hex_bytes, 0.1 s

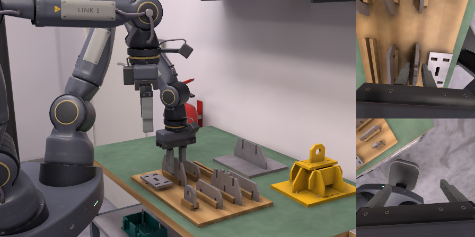R -72 268 1028, 0 100 0, 10 0 -99, 110. L -16 517 1401, 0 100 0, -86 0 -51, 26. Base. Camera 575, -1 25 97, 100 2 0

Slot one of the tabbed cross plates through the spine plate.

800800800800800800000800800800800800800C3D800800800
